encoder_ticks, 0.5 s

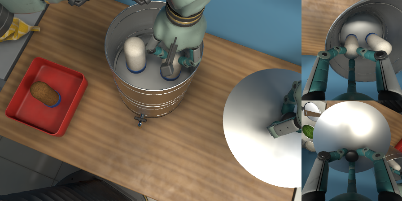R joints 102 36 -88 82 -125 124 93, 561 -232 365, 0 0 -100, 0 100 0, 22, tips 0 -20 146, 17 12 146, -14 9 146. L joints 99 4 -102 58 -109 102 157, 603 11 277, 0 1 -100, -72 70 0, 31, tips 0 22 146, 21 -12 147, -21 -12 146. Torso joints 442. Camera 368 -74 797, 21 13 -97, 54 -84 1
3206,2462,1046,2985,623,3462,3111,22,0,-20,146,17,12,146,-14,9,146,3170,2095,883,2711,811,3210,3830,31,0,22,146,21,-12,147,-21,-12,146,442

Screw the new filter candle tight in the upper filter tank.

3207,2461,1045,2983,623,3463,3109,7,-2,0,135,-10,-3,128,12,-4,129,3173,2093,870,2709,826,3198,3635,16,0,18,144,13,-9,144,-14,-8,143,442
